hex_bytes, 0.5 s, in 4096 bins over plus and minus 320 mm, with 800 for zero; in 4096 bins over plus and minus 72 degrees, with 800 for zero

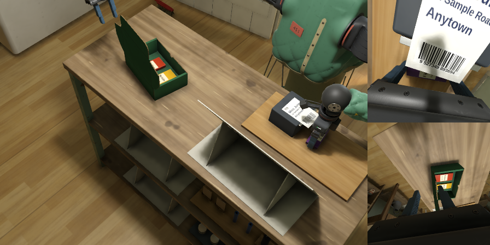R -275 993 1190, 22 94 -26, 77 0 63, 45. L 483 1186 795, 0 100 0, 61 0 79, 99. Camera 1218, 0 81 58, 100 -1 0

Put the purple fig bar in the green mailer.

7FD8057FC8008008009687E47DB5BE8018007D7357
